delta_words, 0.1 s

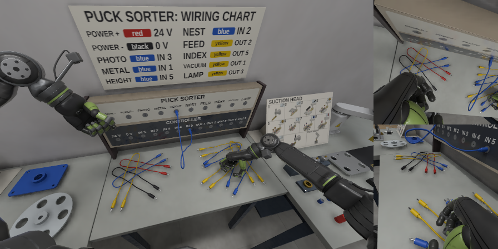R 192 557 308, -26 85 -46, -87 0 50, 14, tips 17 26 106, 17 67 108, 7 43 74, -10 40 66, -21 39 59. L -217 267 302, 84 49 -24, 34 -82 -46, 13, tips 17 -27 107, 17 -67 108, 6 -43 74, -10 -40 66, -22 -39 60. Base. Head 13 40. Camera 599, 0 64 76, 100 0 0

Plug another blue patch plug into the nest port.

R left 1 down 7 near 5 tipnear 1 tipright 2 close 1t500500500i500500500m500500500r500500500l500500500 L right 0 tipaway 0 close 1t500500500i499500500m500500500r500500499l500500500
